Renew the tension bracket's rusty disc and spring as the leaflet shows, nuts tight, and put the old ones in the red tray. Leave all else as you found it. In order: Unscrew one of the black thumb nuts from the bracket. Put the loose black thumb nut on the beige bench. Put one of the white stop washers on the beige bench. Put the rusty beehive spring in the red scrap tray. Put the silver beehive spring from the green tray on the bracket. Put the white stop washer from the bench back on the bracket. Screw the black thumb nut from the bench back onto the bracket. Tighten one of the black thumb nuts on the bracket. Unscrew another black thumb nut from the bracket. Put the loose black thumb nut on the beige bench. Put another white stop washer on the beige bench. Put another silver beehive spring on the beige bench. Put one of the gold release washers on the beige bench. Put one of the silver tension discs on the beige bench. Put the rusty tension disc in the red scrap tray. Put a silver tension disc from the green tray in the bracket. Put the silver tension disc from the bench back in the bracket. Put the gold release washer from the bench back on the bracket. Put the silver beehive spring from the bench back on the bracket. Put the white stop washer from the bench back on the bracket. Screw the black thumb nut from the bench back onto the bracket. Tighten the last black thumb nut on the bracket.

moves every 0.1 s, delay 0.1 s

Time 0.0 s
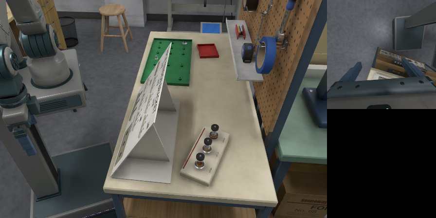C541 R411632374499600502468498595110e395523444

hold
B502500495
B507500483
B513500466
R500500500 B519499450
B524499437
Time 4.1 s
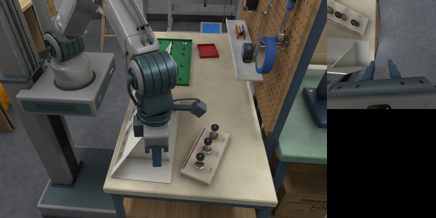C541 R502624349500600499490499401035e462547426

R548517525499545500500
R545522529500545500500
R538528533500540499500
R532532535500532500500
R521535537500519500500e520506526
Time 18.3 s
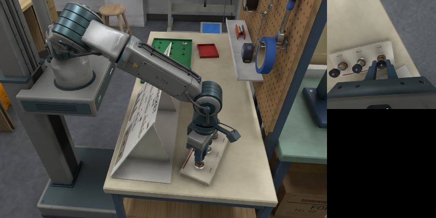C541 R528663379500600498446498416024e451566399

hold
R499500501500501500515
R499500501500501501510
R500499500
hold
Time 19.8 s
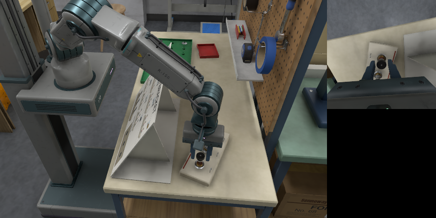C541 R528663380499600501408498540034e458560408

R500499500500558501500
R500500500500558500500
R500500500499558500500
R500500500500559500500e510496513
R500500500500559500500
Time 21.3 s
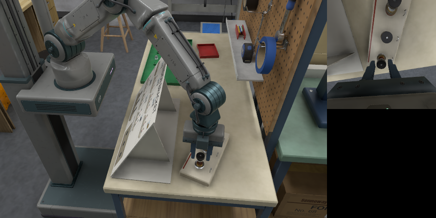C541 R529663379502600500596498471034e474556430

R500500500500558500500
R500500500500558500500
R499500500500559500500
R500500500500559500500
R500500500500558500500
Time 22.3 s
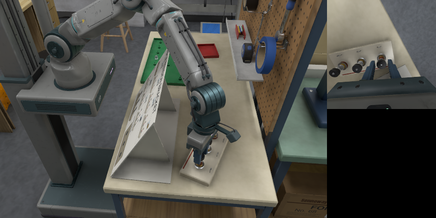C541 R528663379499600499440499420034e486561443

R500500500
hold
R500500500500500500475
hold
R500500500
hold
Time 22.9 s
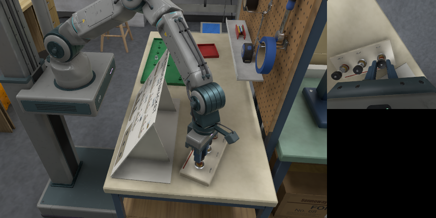C541 R528663379499600499437499422024e486562444

R500500500500497500500
R500500500500485500500
R500500500499470500500
R500500500499455500500
R500500500500446500500
R500500500500443500500
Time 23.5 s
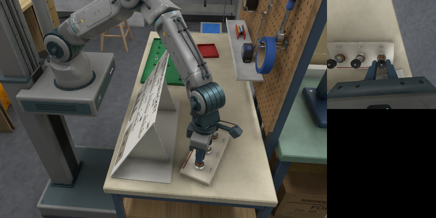C541 R528663379500600498471498404024e484560441

R500500500500442500500
R500500500500441500500
R500500500500441500500e486494484
R500500500500442500500
R500500500500442500500
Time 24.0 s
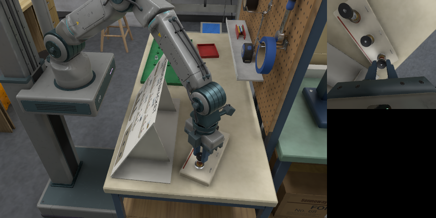C541 R528663379501600499576499434024e477557432

R500500500500442499500
R500500500500441499500
R500500500500441499500
R500500500500442500500
R500500500500442500500
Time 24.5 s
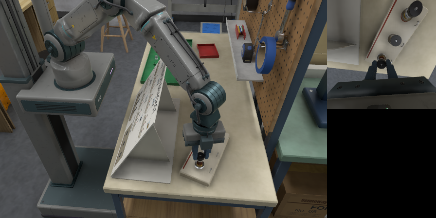C541 R529663379501600501595499533024e471555425

R500500500501442500500
R500500500501442500500
R500500500500441500500
R500499500500441500500
R500499500500442500500e486504482
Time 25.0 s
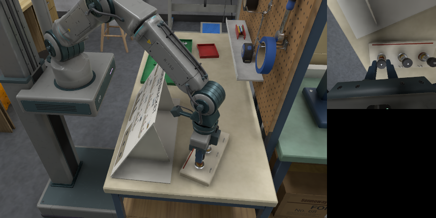C541 R528663380500600502519499598024e465556418

R500499500500442500500
R500499500501442500500
R500499500501442500500
R500500500500442500500
R500500500500441500500
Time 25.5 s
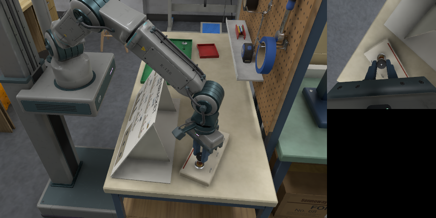C541 R528663380498600501425498566024e459559410

R500500500501441500500
R500500500501442500500
R500500500500442500500
R500500500500441500500
R500499500500443500500
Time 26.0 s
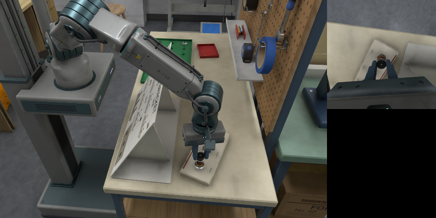C541 R528663379499600499405498468024e454563403

R500499500500450500500
R500499500500460500500e493510489
R500499500500476500500
hold
hold
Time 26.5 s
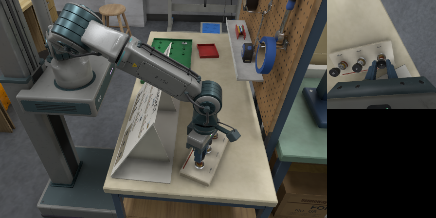C541 R528663379500600498446498416024e451567399

hold
R500499500500500500514
R500499500500500500510
hold
hold
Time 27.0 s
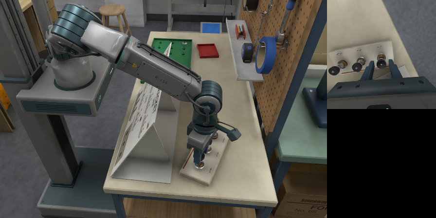C541 R528662379500600498447498415034e451567399

R500500500500508500500
R500500500500522500500
R500500501500538500500
R500501501500550500500
R500500500500556501500
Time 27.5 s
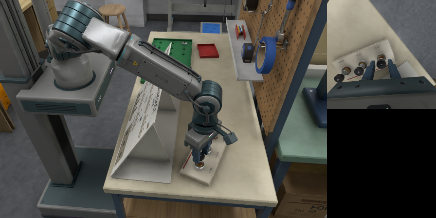C541 R528662379499600499425499434034e452565401

R500500500500558500500
R500500500500558500500
R499500500500558500500
R500499500500558500500
R500499500500558500500e509494512
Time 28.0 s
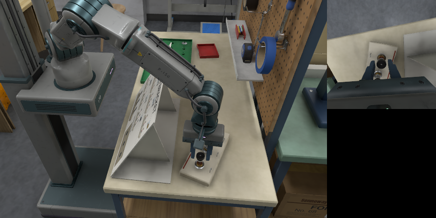C541 R528663380499600501408498539034e458559410

R500500500500559501500
R500500499500559501500
R501499500500558500500
R500500501500558500500
R499500501500558500500
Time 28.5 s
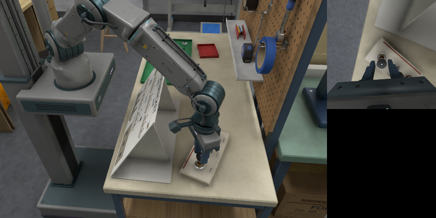C541 R529662380499600502478498597034e463557415

R500500500500558500500
R500500500500558500500
R500500500500559500500
R500500500500559500500
R500500501500558500500
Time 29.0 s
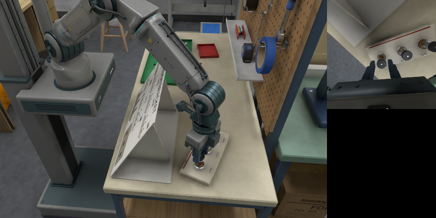C541 R529662379501600502573498568034e469555423

R500500500500558500500e510500512
R500500500500558500500
R500500500500558500500
R500500501500558500500
R500500500500559500500
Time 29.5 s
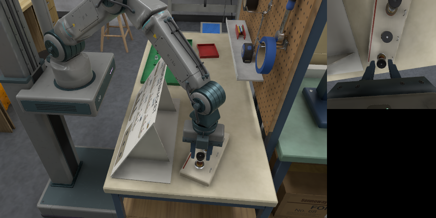C541 R529662379502600500592498461034e476556432

R500500500500559500500
R500500500500558500500
R500500500500558500500
R500500500500558500500
R500500500500558500500
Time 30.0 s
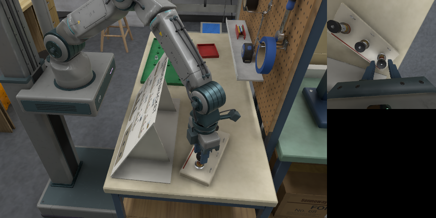C541 R528662379501600498523498403034e481558438

R500500500500554500500
R500500500500546500500
R500500500500532500500
R500500500500515500500
hold
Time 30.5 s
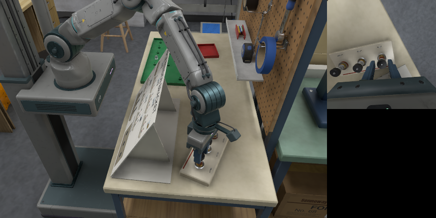C541 R528662379500600498441499419034e486561444

hold
hold
R500499500500500500474
hold
R500500500
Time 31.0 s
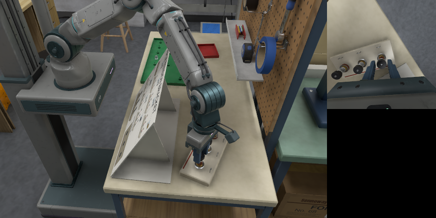C541 R528662379499600498438498422025e486561444

hold
R500500500500492500500
R500500500500478500500
R500500500500462500500e491493489
R500500500500450500500
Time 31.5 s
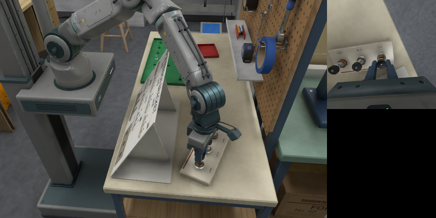C541 R528662379500600498463498407024e484560442

R500500500500444500500
R500500500500442500500
R500500500500442500500
R500500500500442500500
R500500500500442500500
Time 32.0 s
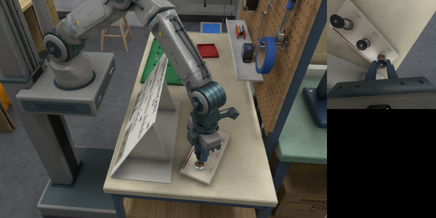C541 R528662379501600499560499420024e479557435

R500500500500441500500
R500500500500441500500
R500499500500442500500
R500500500500442499500
R500500500500442499500e485499483
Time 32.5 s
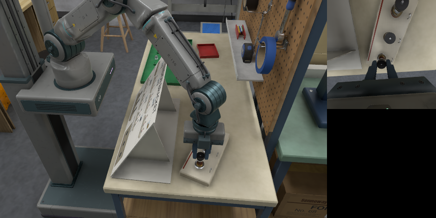C541 R529662379502600501599498512024e473555428

R500500500500442500500
R500500500500442500500
R500500500500441500500
R500500500500441500500
R501500500501442500500
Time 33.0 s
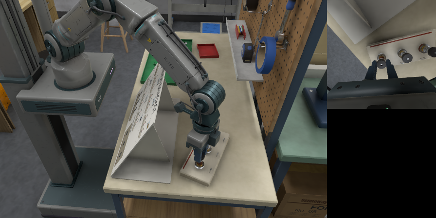C541 R529662380500600501549499587024e468556421

R501500500501442500500
R501500500500441500500
R501500500500441500500
R501500500501442500500
R500500500501442500500e487507482
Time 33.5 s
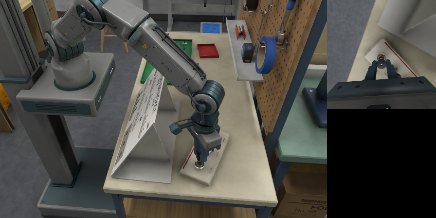C541 R528662380498600501449498586024e462557414

R500500500501442500500
R500500500501441500500
R500500501500441500500
R500500501500442500500
R500500501501442500500
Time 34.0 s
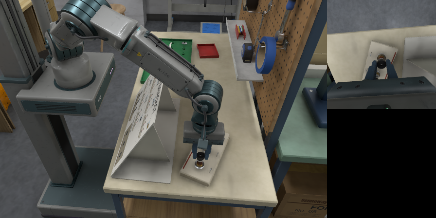C541 R528662379499600499401498488024e455561405

R500500501500442500500
R500500501500446500500
R500500500500454501500
R500500500500468501500e494509491
R500500500500485500500
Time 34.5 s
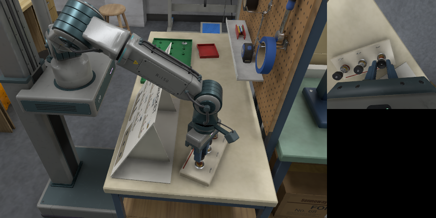C541 R528662379499600498441498419024e452565400

hold
hold
hold
R500500500500500500514
R500500500500500500510
hold
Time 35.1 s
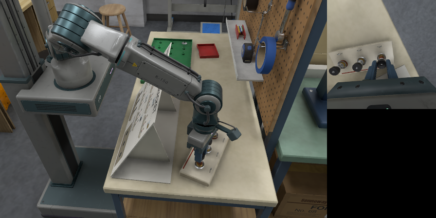C541 R528662379499600498447498415036e451567399

hold
R500499500500512500500
R500499500500534500500
R500499500500551500500
R500500500500558500500
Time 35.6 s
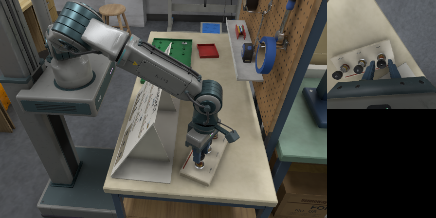C541 R528662379499600498430498428034e452565400

R500500500500546500500
R500500500500524500500
hold
hold
hold
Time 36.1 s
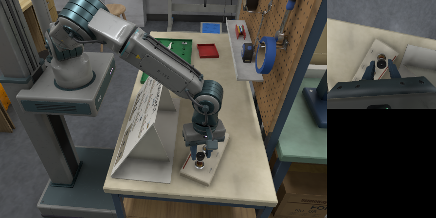C541 R528662379498600499401498483034e455562404

R500500501500500500474
hold
R500500500
hold
R500500500500488500500
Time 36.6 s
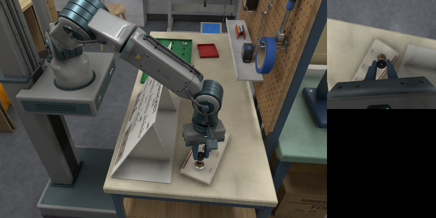C541 R528662379498600499402498483024e455562405

R500500500500469500500
R500500500500454500500
R500499500500449500500
R500499500500459500500
R500500500500479500500
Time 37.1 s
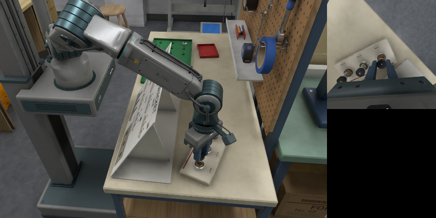C541 R528662379499600498436498424024e452565400

R500500500
hold
hold
R500498500
R500496500
hold
